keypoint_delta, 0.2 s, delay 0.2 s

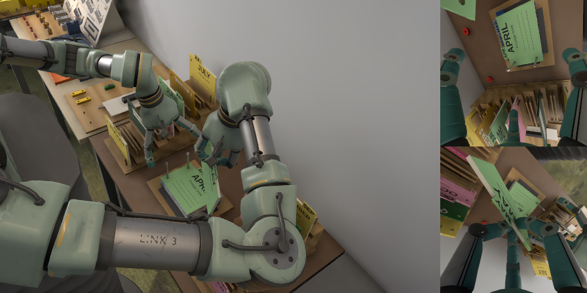R 21 606 532, -18 97 14, -64 -22 74, 1, tips 0 -7 144, 11 6 146, -5 1 145. L -83 692 660, 31 95 2, -65 22 -73, 142, tips 0 84 145, 73 -43 145, -74 -42 145. Base. Camera 870, 4 73 68, 100 -5 0

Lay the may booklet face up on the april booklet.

R539507525449487525462458576t500521486i470483475m528485475 L469450498569508522592400421t500500500i499500500m500500500 B500500500
